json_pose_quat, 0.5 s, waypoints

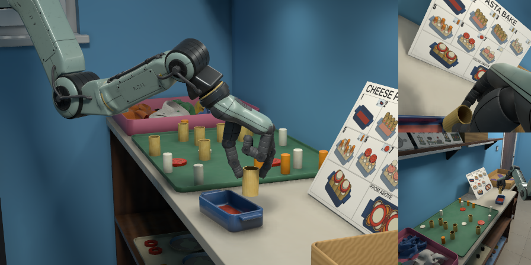R 253 -597 123, 0 0 -100, 69 -72 0, 14, tips 20 34 148, 20 81 150, 8 54 76, -13 52 68. Base. Camera -686 -1455 501, 66 71 -23, 73 -68 -2
{"arm": {"position": [0.253, -0.597, 0.123], "rotation": [0.001, -0.928, -0.372, -0.001], "gripper": 0.014, "thumb": [0.020, 0.034, 0.148], "index": [0.020, 0.081, 0.150], "middle": [0.008, 0.054, 0.076], "ring": [-0.013, 0.052, 0.068]}, "base": [0.000, 0.000, 0.000]}

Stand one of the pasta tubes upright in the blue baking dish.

{"arm": {"position": [0.254, -0.597, 0.078], "rotation": [-0.016, -0.930, -0.368, -0.008], "gripper": 0.000, "thumb": [0.020, 0.043, 0.146], "index": [0.021, 0.073, 0.148], "middle": [0.008, 0.053, 0.077]}}
